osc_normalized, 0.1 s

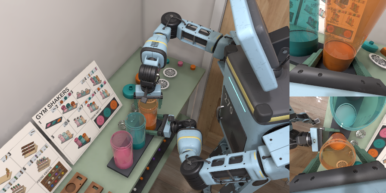R 402 -191 168, 0 0 -100, 100 -9 0, 100. L 394 -188 32, 89 -40 -22, -41 -91 0, 92. Base. Camera 500 602 1106, -7 -67 -74, -99 11 0

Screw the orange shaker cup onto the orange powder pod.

[0.000, 0.000, 0.000, 0.000, 0.000, 0.000, -0.93, 0.000, 0.000, 0.000, 0.000, 0.000, 0.000, -0.75, 0.000, 0.000, 0.000]
